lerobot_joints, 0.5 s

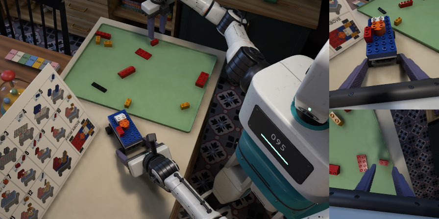R joints -58 48 89 84 -115 110 27, 47 -725 71, 0 -1 -100, -98 -18 0, 47. L joints 75 -12 -102 72 85 -27 -8, 372 -330 20, -1 -77 -64, -100 1 0, 89. Torso joints 354. Base. Camera 658 230 1110, -34 -48 -81, -85 52 5
{"right_j1.pos": -57.5, "right_j2.pos": 48.2, "right_j3.pos": 89.0, "right_j4.pos": 83.5, "right_j5.pos": -115.5, "right_j6.pos": 109.7, "right_j7.pos": 26.9, "right_grip.pos": 37, "left_j1.pos": 75.1, "left_j2.pos": -12.1, "left_j3.pos": -102.2, "left_j4.pos": 71.8, "left_j5.pos": 85.2, "left_j6.pos": -27.4, "left_j7.pos": -8.3, "left_grip.pos": 70, "t1.pos": 353.7, "forward.pos": 0.0, "left.pos": 0.0, "turn_left.pos": 0.0}

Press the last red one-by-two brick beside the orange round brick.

{"right_j1.pos": -55.9, "right_j2.pos": 46.9, "right_j3.pos": 84.7, "right_j4.pos": 83.4, "right_j5.pos": -116.2, "right_j6.pos": 106.2, "right_j7.pos": 27.5, "right_grip.pos": 37, "left_j1.pos": 75.2, "left_j2.pos": -12.0, "left_j3.pos": -102.3, "left_j4.pos": 71.9, "left_j5.pos": 85.0, "left_j6.pos": -27.3, "left_j7.pos": -8.1, "left_grip.pos": 62, "t1.pos": 353.7, "forward.pos": -0.2, "left.pos": 0.0, "turn_left.pos": 0.0}
